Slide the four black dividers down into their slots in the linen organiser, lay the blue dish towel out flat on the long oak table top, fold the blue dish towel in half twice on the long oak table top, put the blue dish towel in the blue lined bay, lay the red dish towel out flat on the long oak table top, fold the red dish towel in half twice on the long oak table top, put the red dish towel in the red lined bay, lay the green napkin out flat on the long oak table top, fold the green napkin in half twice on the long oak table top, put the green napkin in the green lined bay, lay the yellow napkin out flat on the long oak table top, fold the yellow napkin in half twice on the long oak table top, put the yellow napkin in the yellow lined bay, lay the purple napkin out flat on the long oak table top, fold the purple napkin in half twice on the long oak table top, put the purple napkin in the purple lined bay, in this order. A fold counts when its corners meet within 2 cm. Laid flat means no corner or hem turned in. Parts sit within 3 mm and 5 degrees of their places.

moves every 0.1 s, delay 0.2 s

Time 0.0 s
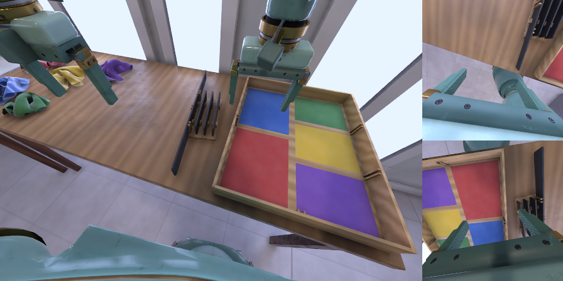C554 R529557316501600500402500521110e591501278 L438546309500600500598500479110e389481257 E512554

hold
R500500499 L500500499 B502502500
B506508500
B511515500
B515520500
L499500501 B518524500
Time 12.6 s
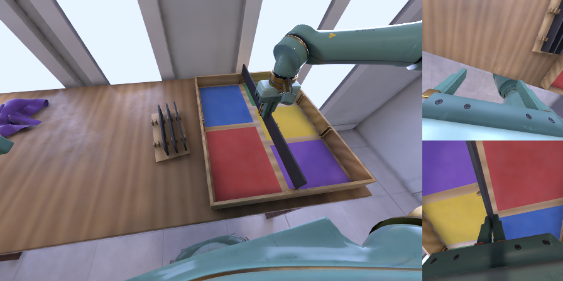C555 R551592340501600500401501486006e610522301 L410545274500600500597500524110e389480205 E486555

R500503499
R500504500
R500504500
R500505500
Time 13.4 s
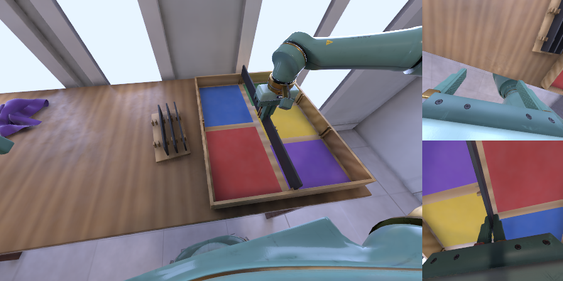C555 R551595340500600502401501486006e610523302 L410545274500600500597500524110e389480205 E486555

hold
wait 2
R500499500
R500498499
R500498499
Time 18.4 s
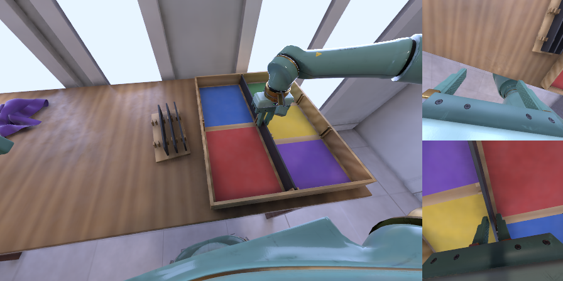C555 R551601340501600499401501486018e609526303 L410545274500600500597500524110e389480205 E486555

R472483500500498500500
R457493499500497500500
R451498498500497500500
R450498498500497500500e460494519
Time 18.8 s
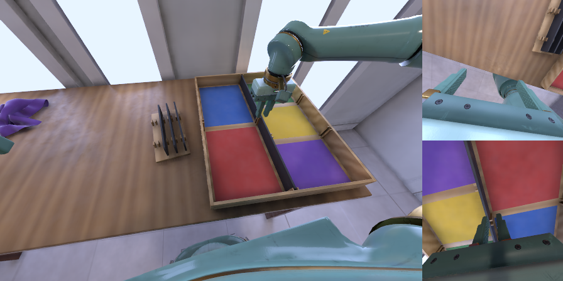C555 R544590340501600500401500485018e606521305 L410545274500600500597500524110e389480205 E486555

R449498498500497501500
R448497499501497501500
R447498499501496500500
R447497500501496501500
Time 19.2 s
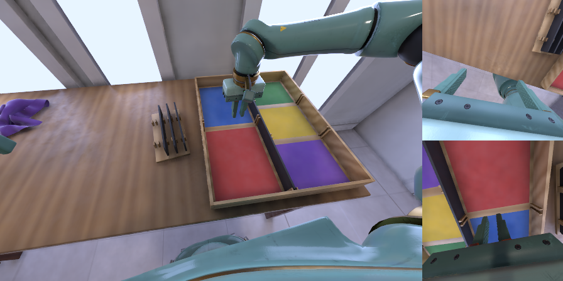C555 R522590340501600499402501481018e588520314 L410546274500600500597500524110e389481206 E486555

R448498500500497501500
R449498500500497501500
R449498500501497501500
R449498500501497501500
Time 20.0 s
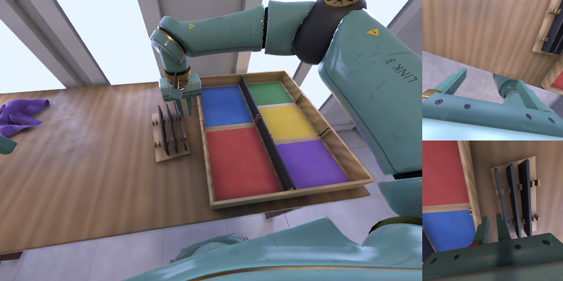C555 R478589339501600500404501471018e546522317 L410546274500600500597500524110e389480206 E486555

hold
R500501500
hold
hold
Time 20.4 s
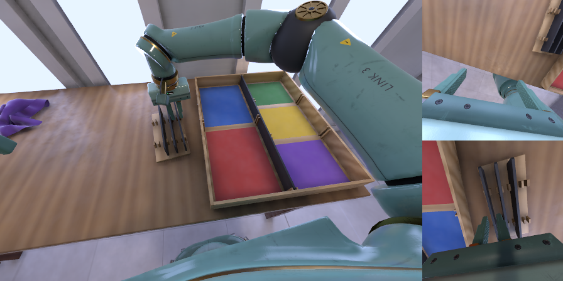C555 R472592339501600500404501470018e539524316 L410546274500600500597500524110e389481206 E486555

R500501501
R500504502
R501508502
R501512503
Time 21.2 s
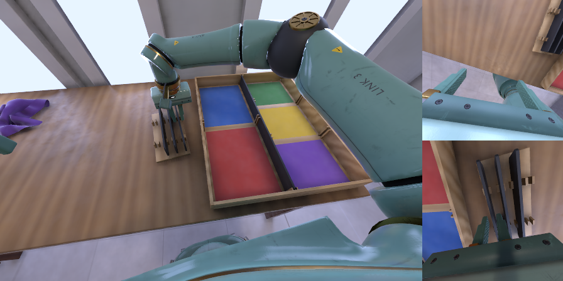C555 R472597340501600500404501470018e538527316 L410546274500600500597500524110e389481206 E486555

R500511500
R500507500
hold
hold
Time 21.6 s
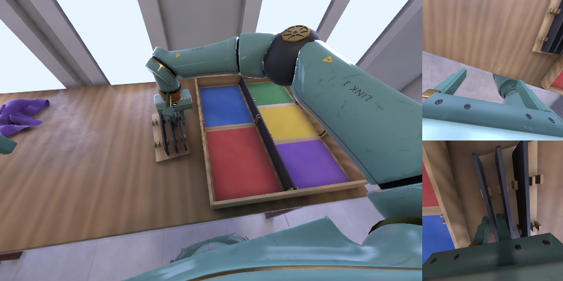C555 R472604341501600500405501470018e538531316 L410546274500600500597500524110e389481206 E486555

hold
R501500499500500501482
hold
R500499500500500500500
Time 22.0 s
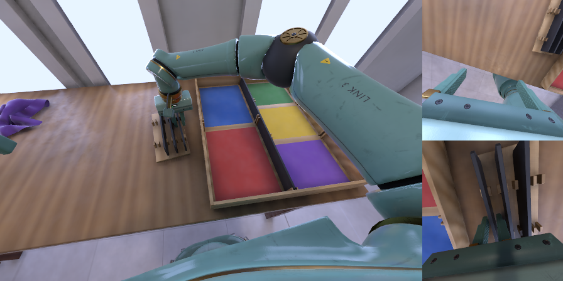C555 R472604341501600501404501470017e538532316 L410546274500600500597500524110e389481206 E486555

R500499500
hold
hold
R500497499
R500494499
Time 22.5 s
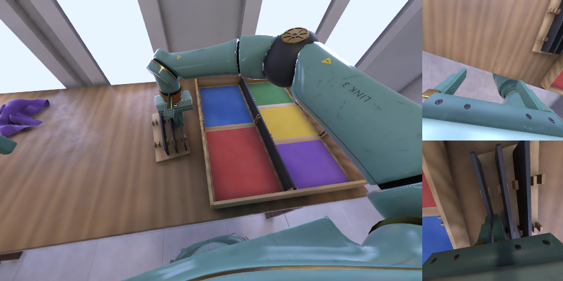C555 R472605341500600500404500470005e538532316 L410546274500600500597500524110e389481206 E486555

R500489500
R500483500
R500477500
R501473500
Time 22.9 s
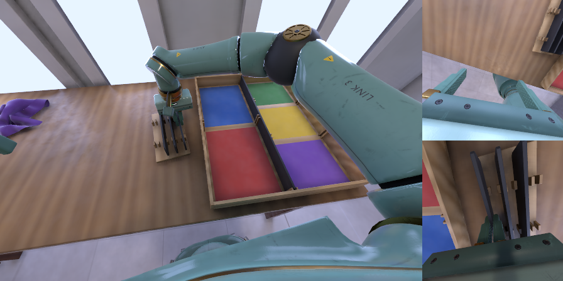C555 R472602341500600500404500470005e538530316 L410546274500600500597500524110e389481206 E486555

R502471499
R504473499500502500500
R508483500500508500500
R513494501500514500500
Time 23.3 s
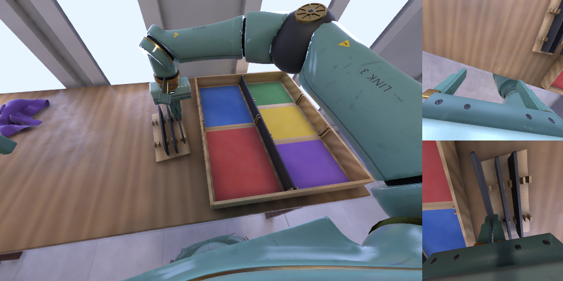C555 R472591341500600501404500470005e539524316 L410546274500600500597500524110e389481206 E486555

R516499501500517500500
R517500501500517500500
R517499500499517500500
R517499500499517500500
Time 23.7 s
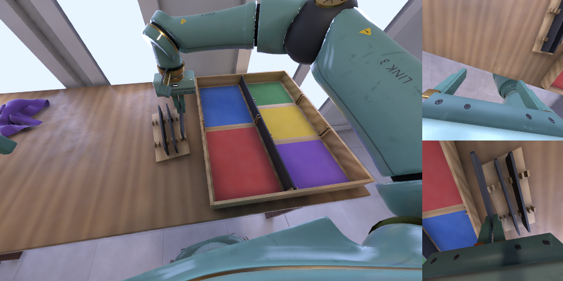C555 R477587341500600501401500488005e545521317 L410546274500600500597500524110e389481206 E486555

R517500501500517499500
R517500501500517499500
R517499501500517500500
R517499501500517500500
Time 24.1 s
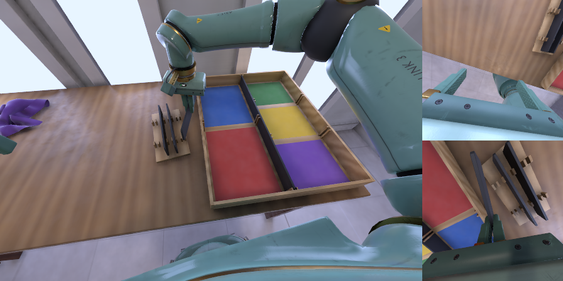C555 R485587342500600500401500514005e552520318 L410546274500600500597500524110e389481206 E486555

R517499501500517500500
R517500501500517500500
R517500501500516500500
R517500500500516500500
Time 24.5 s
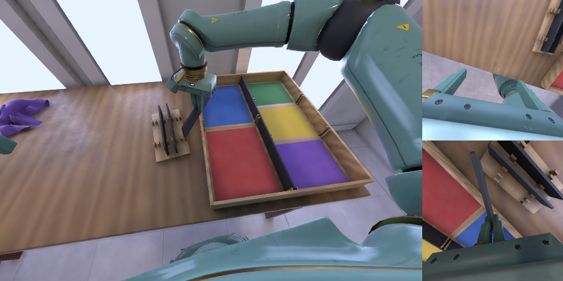C555 R492587342501600500408500540005e559520318 L410546274500600500597500524110e389481206 E486555

R517500500500517500500
R517500500500517500500
R517500501499517500500
R517500501499517500500
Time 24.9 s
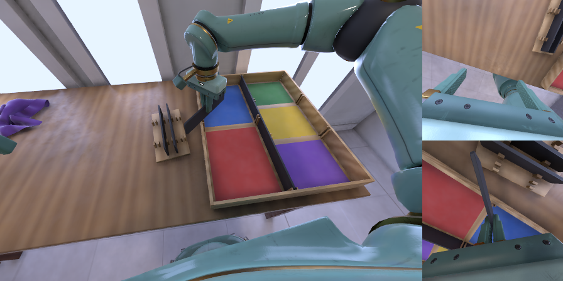C555 R499587343500600500421500562005e567520318 L410546274500600500597500524110e389481206 E486555

R517499501500517499500
R517499500500516499500
R517500500500516500500
R517500500500517500500
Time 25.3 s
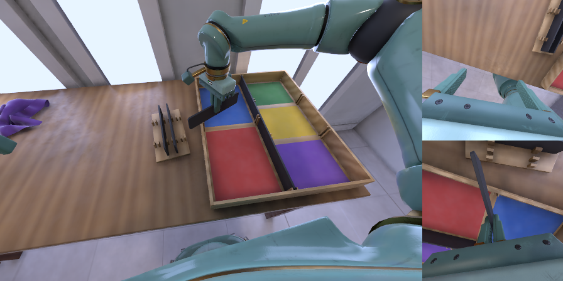C555 R507587343501600500440501580005e574521318 L410546274500600500597500524110e389481206 E486555

R518500501500517500500
R518500501500517500500
R517500501500517500500
R516500500500516500500
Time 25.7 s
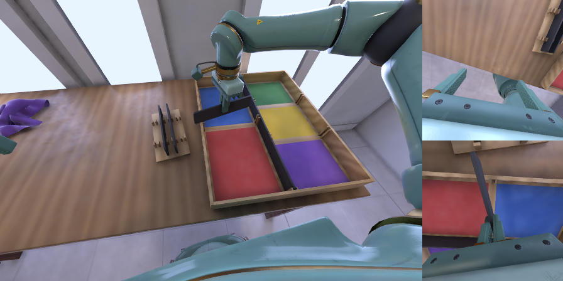C555 R514588343500600500462501593005e581521316 L410546274500600500597500524110e389481206 E486555

R512503500500511499500
R507506499500506499500
R502506499500503500500
R500505499
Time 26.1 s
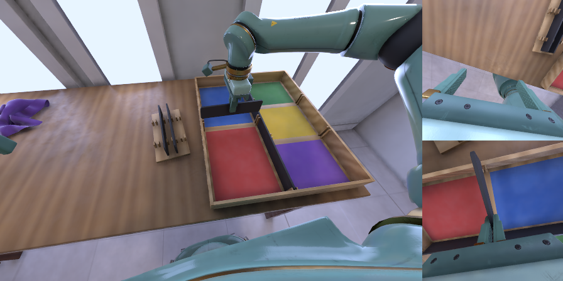C555 R521588344500600499484501599005e586523315 L410546274500600500597500524110e389481206 E486555

hold
hold
hold
R501500499
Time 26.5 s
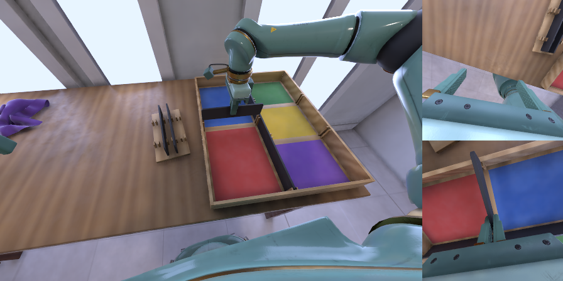C555 R521591344501600499486501599005e587524315 L410546274500600500597500524110e389481206 E486555

hold
R501501499
R501502499
R501503499
R500504499
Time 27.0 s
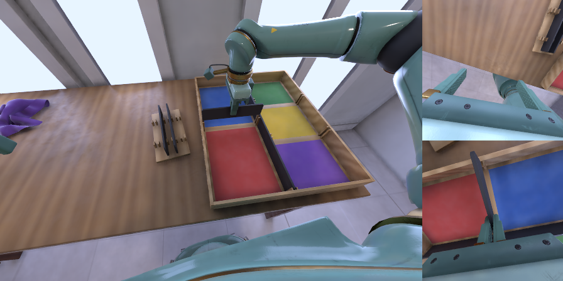C555 R522591343500600499486501599005e587524315 L410546274500600500597500524110e389481206 E486555

R500504500
R500504500
R500503499
R500503499
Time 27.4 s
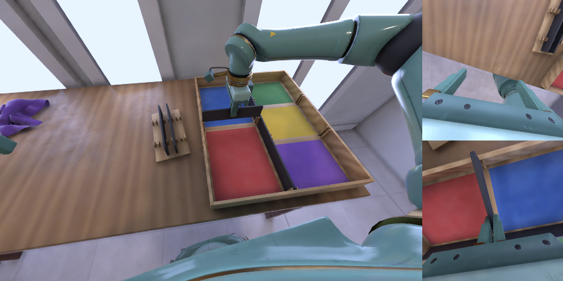C555 R522593343501600499486501599005e587525315 L410546274500600500597500524110e389481206 E486555

R500502499
R500501500
hold
R500500499
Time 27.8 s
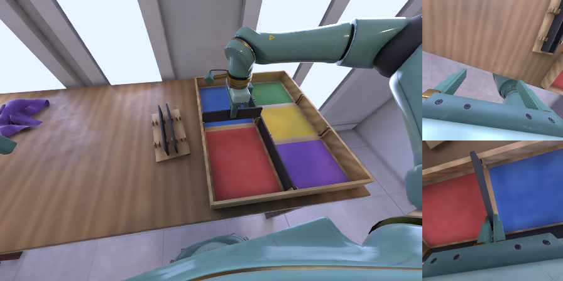C555 R522595343500600499487501599005e587526315 L410546274500600500597500524110e389481206 E486555

hold
hold
R500500500
R500502500
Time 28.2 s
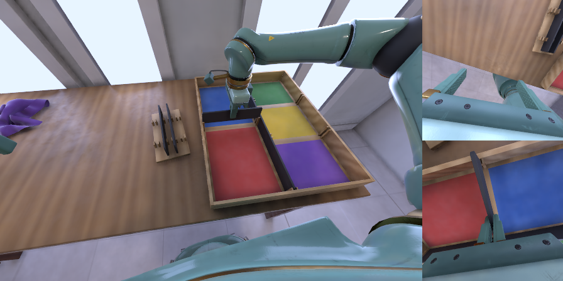C555 R522595343500600500486501599005e587526315 L410546274500600500597500524110e389481206 E486555

R500505500
R501507500
R501508499
R500509499
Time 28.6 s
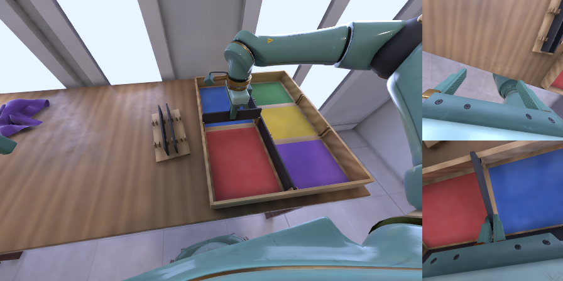C555 R522597344500600499486501599005e587527315 L410546274500600500597500524110e389481206 E486555

R500509500
R500509500
R500508499
R500508499
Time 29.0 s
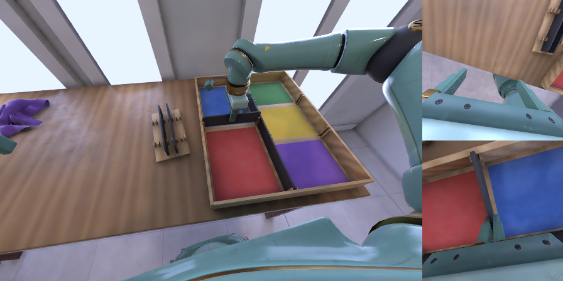C555 R522601344501600499486501599005e587529316 L410546274500600500597500524110e389481206 E486555

R500508499
R500507499
R500505500
R500503500
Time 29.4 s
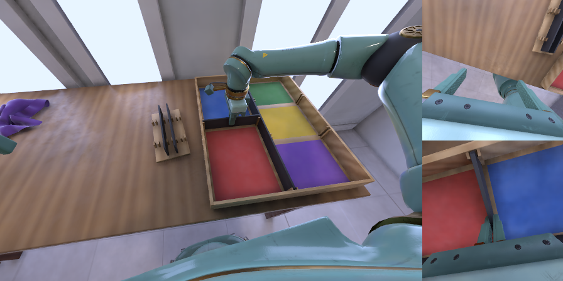C555 R522605343501600499486501599005e586531316 L410546274500600500597500524110e389481206 E486555

R500502500
hold
hold
R500502500500500500514
R500502500500500500512
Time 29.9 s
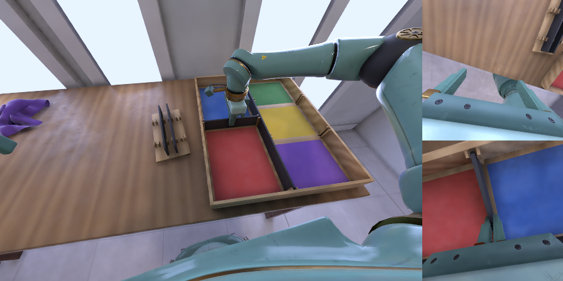C555 R522606344500600499486501599005e586532316 L410546274500600500597500524110e389481206 E486555

hold
hold
hold
hold
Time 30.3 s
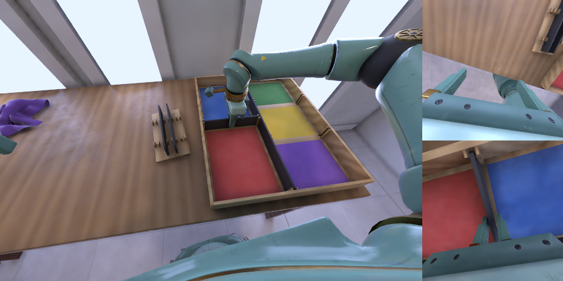C555 R522606343501600499486501599017e586532316 L410546274500600500597500524110e389481206 E486555

R500495499
R500489499
R500481500
R500475501
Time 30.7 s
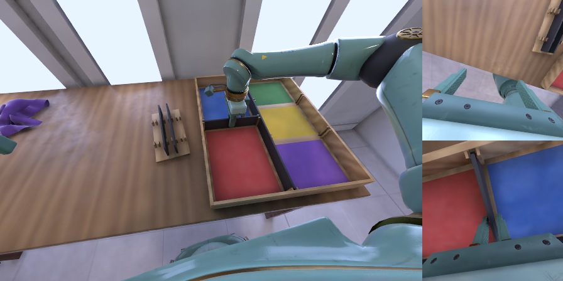C555 R522605343500600499486501599017e586532316 L410546274500600500597500524110e389481206 E486555

R497474500500498500500
R494477499500495500500
R489486498500490500500
R484494498500485500500
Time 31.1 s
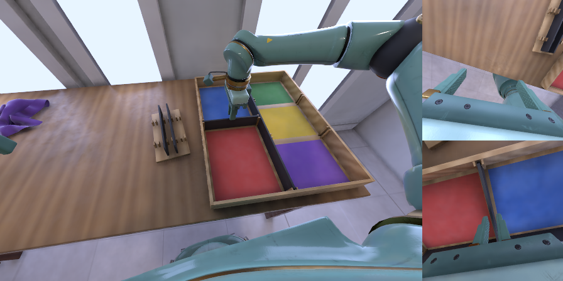C555 R521595344500600500484500599017e586527315 L410546274500600500597500524110e389481206 E486555

R481499498500483500500
R481500498500483500500
R481500497500483500500
R481500497500483500500
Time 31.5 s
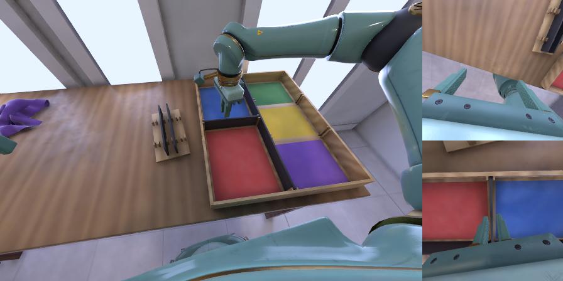C555 R514592343500600500463500593017e581524317 L410546274500600500597500524110e389481206 E486555

R480500498500483500500
R480499498500483500500
R480498498500483500500
R480498498500483501500
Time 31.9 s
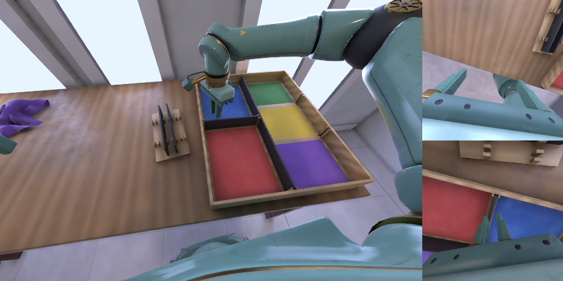C555 R505593342501600500440501580017e573524318 L410546274500600500597500524110e389481206 E486555

R481499497500483501500
R482499497501483500500
R481499498501484500500
R480499498500484500500
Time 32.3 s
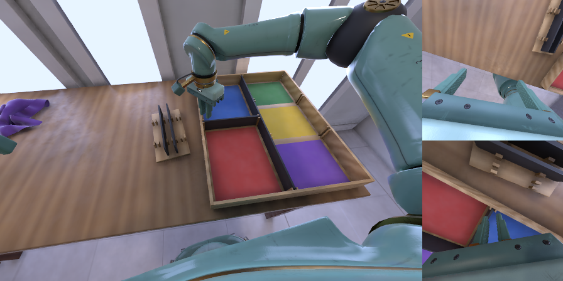C555 R496592341501600500421501562017e565523319 L410546274500600500597500524110e389481206 E486555

R481499498500483500500
R481498498500483500500
R481498498500483500500
R481498498500483501500
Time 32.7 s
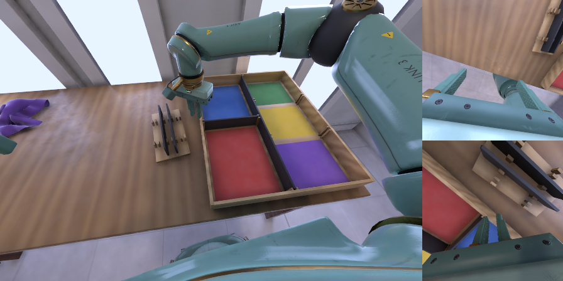C555 R488592341501600500408501540017e556523319 L410546274500600500597500524110e389481206 E486555

R481498498500483501500
R481499498500483500500
R481499498501483500500
R480499498501483500500
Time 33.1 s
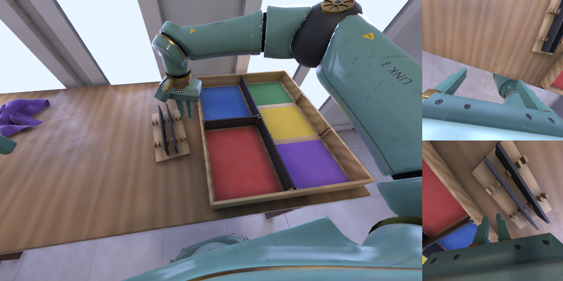C555 R479591340501600500401501515017e548523318 L410546274500600500597500524110e389481206 E486555

R480498498500483500500
R481499497500483500500
R483501498500483501500
R485503499500485501500
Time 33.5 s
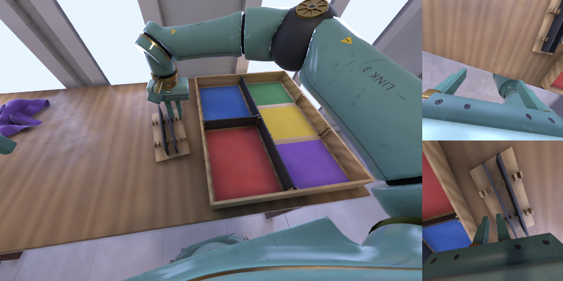C555 R471591339501600500401501488017e539523316 L410546274500600500597500524110e389481206 E486555

R489508499501491500500
R494514499501497500500
R498518499
R500519499
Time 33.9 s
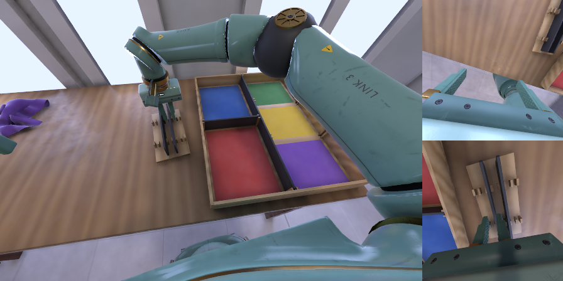C555 R465594339501600501404501471017e532525313 L410546274500600500597500524110e389481206 E486555

R500518499
R500515499
R500511499
R500507500
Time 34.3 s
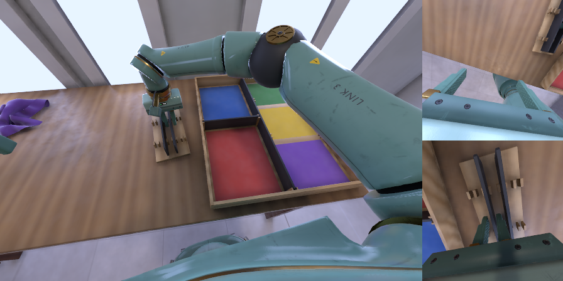C555 R464602338501600501404501471017e531530313 L410546274500600500597500524110e389481206 E486555

hold
hold
hold
R500500499500500500483
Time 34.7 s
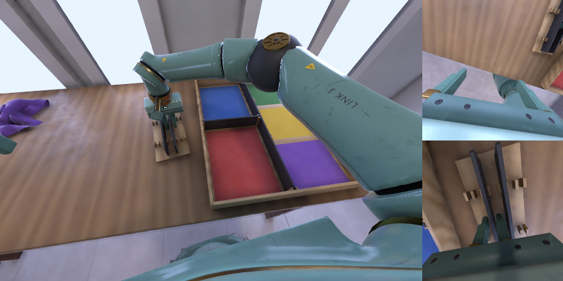C555 R464605338500600501404501471017e530532313 L410546274500600500597500524110e389481206 E486555

hold
hold
R501499500
hold
hold
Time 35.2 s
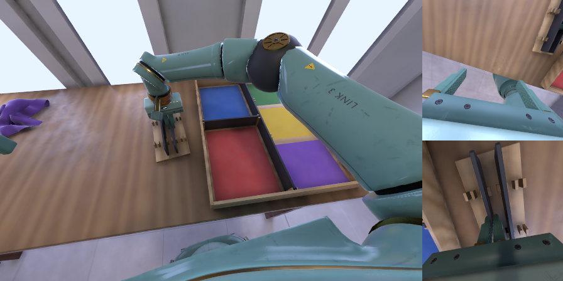C555 R464605338501600501404501471005e530532313 L410546274500600500597500524110e389481206 E486555

R500497500
R500494500
R500489499
R500484499
R500476500
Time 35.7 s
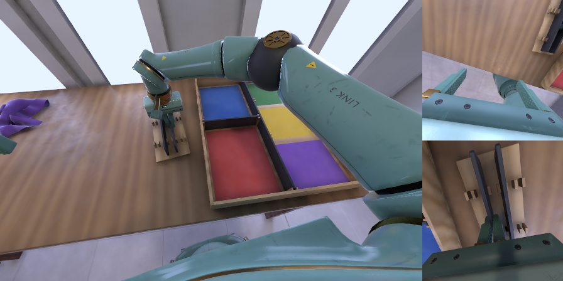C555 R464603339500600501404501471005e530532313 L410546274500600500597500524110e389481206 E486555

R500471500
R502470499
R506473500500502500500
R519483505500508500500
